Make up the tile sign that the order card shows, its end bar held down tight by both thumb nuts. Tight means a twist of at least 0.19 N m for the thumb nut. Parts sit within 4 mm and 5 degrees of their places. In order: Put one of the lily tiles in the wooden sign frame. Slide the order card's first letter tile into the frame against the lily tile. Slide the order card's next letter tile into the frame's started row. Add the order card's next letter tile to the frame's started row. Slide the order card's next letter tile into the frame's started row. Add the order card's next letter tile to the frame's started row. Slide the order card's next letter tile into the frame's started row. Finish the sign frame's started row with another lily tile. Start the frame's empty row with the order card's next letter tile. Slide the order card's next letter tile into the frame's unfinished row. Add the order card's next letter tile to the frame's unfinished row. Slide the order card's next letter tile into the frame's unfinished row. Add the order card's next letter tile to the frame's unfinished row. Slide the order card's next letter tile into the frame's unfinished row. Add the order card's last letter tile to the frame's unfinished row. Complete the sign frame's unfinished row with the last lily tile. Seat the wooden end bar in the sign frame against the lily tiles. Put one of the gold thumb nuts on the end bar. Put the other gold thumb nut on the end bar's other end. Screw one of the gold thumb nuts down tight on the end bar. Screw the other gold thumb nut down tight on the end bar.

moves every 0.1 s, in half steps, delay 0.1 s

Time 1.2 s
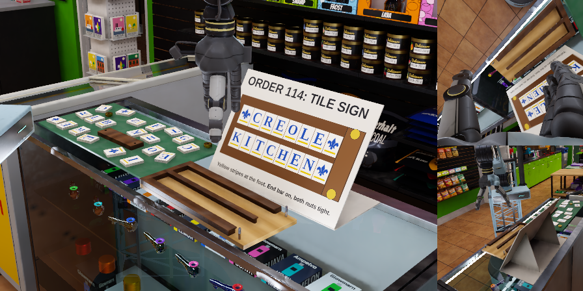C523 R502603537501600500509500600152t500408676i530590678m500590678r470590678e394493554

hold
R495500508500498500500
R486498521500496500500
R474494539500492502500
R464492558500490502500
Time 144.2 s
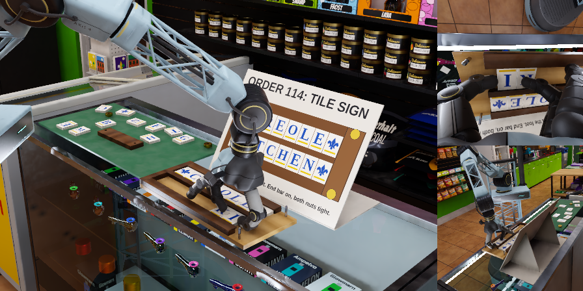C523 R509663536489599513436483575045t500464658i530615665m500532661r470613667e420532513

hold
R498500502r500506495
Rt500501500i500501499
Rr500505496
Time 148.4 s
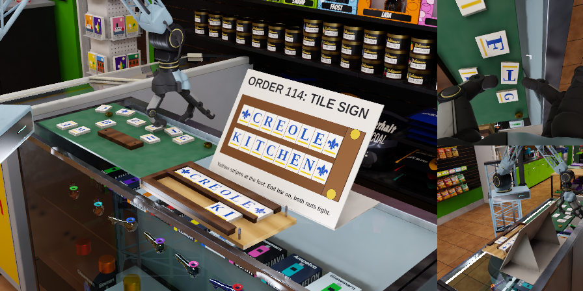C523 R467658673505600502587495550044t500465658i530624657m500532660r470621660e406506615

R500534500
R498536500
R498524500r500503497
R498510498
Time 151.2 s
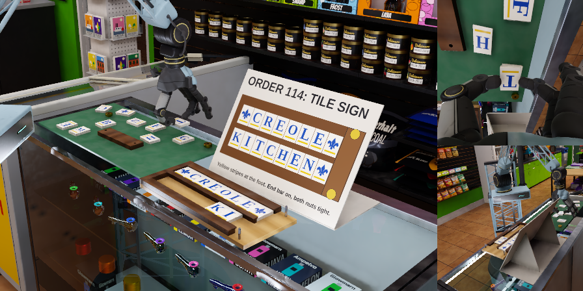C523 R473650655504600505567493574032t500471658i530604672m500526660r470599674e405501600

R535492395500446500500
R534496393500444502500i500498501r500499501e520504410
R534500393500444502500i500498501
R536500391502444500500
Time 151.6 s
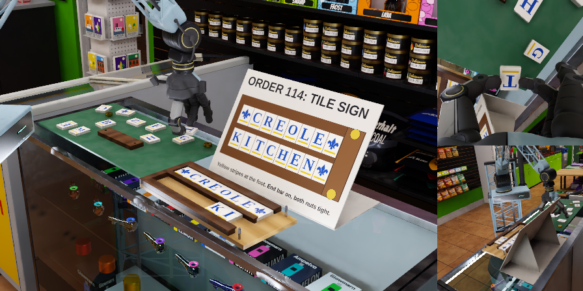C523 R480648633502600506533493594032t500471658i530599675m500526660r470598675e408500583

R536500391502442500500
R536500389502442500500
R538502387502440500500
R541500382500438500500
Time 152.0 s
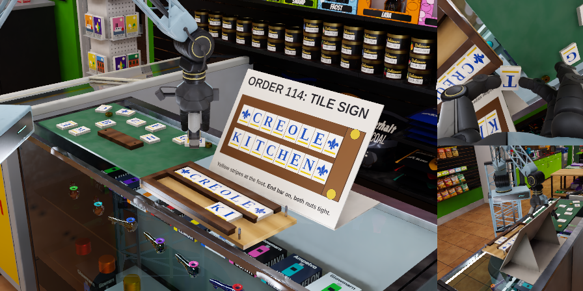C523 R487649611500600508493492599032t500471658i530597675m500526660r470597675e411502564

R542498374500438500500
R544500368500442502500
R547502364502448502500
R551502363502456500500
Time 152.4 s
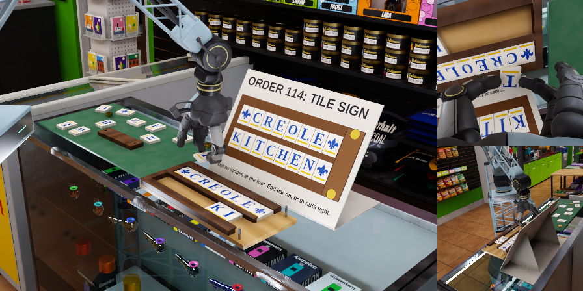C523 R497648582495600508449491586032t500471658i530597675m500526660r470597675e414510541

R551500363500466500500
R551500363498480500500
R555500367498490500500
R556500369
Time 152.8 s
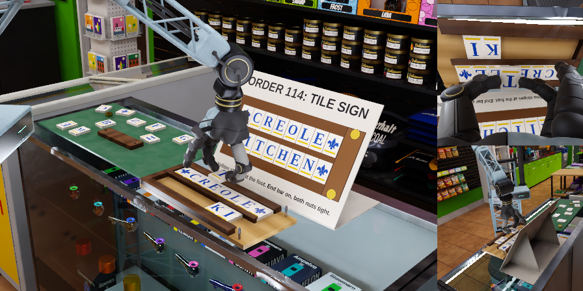C523 R506648557494600507435491576032t500471658i530597675m500526660r470597675e415516530

R554502373
R549510385
R545518402
R538526424
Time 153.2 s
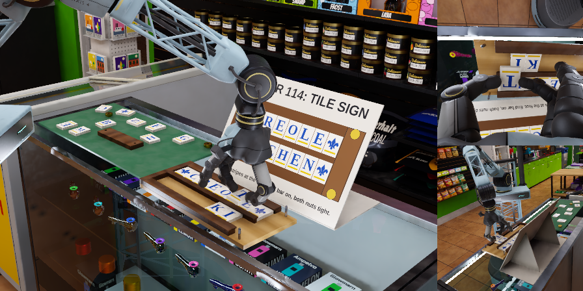C523 R516650533494600507435491575032t500471658i530597675m500526660r470597675e418525519

R528530445
R518528468
R510520483
hold
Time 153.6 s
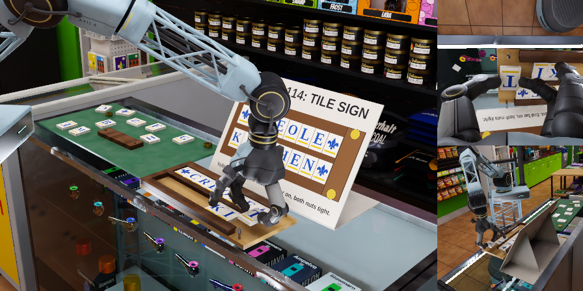C523 R521655522494600507435491575032t500471658i530597675m500526660r470597675e422533514

R500502498500500498500
R500498500
hold
hold
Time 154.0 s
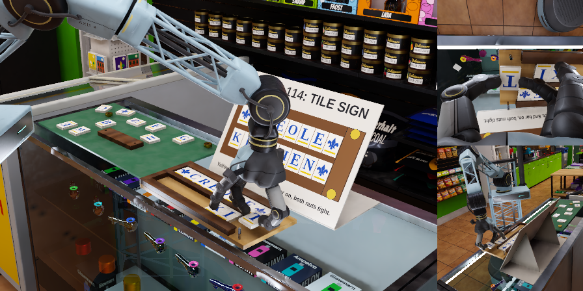C523 R522656521495600507435491575032t500471658i530597675m500526660r470597675e422534514

hold
hold
R500520498506500505500
R500540496511500509500t500503499i500501499r500501499
R501546494509500509500i500502499m500495498r500502499
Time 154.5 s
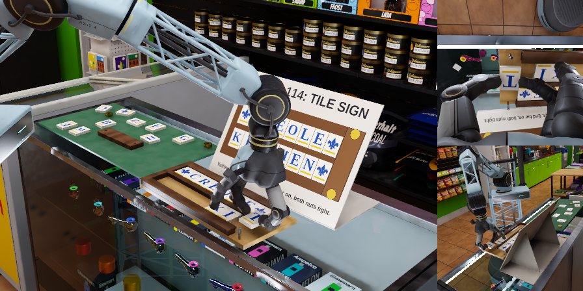C523 R522657522494599508435490575032t500471658i530597675m500526660r470597675e423535513

R500534498t500502499i500504498r500504498
R495516506i500504498r500504498
R491514509i500503498m500496498r500503498
R484510516i500502499r500502499
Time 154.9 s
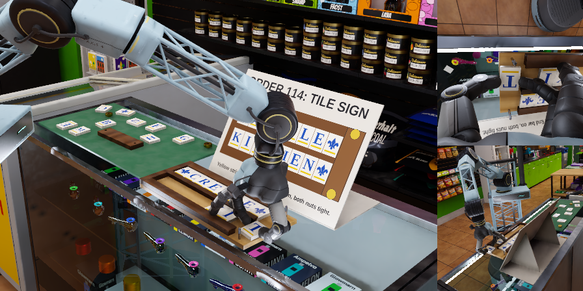C523 R522663521489599513436483575032t500471658i530602673m500526660r470602673e426542511

R480508522i500502499r500502499
R484506518t500502500
hold
Ri500501500r500501500
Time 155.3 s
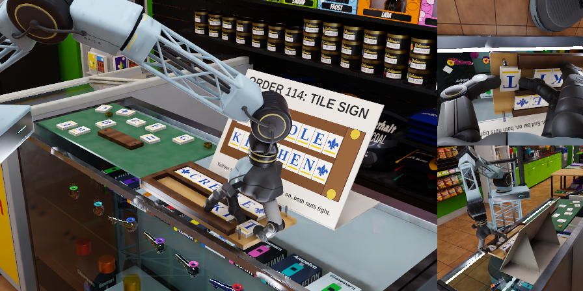C523 R519663524489599513436483575032t500471657i530606670m500526660r470606670e425540511

hold
hold
R495502506t500501500i500500499m500498499r500500499
R493500507500500500500t500501500m500499500
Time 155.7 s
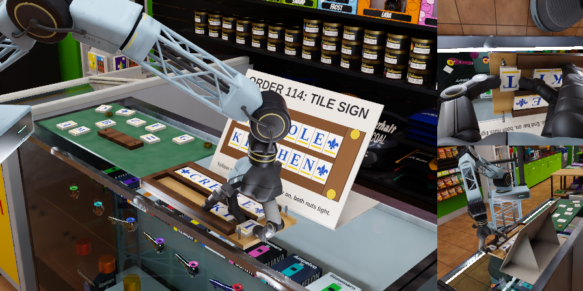C523 R519663524490599512436484575032t500471657i530608670m500526660r470608670e425539511

R489498511t500499500i500499500m500501500r500499500
R486496517502500502500
R477496528t500498500m500502500
R470498537t500498500m500502500e486478502
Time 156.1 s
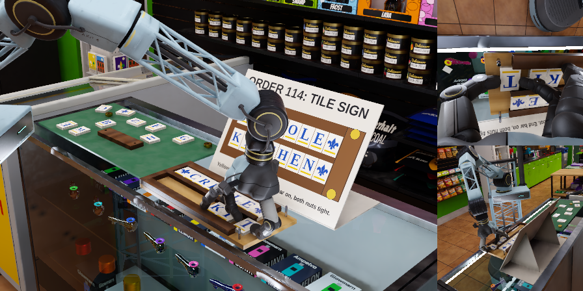C523 R517663526489599513436483575033t500470657i530607669m500527660r470608669e424538512

R461498546t500495501m500505500e481470506
R456498550t500494501
R463500542t500495500
R475500529
